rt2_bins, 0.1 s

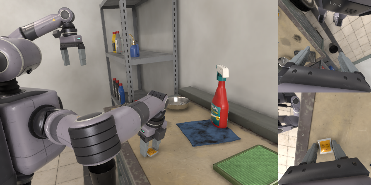R 231 -475 16, 10 23 -97, 91 -41 0, 50. L 335 -63 326, 0 0 -100, 0 100 0, 94. Camera -318 -740 421, 85 45 -29, 45 -89 -8

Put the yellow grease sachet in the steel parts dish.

0 128 128 128 128 128 128 148 128 128 128 128 128 128 0
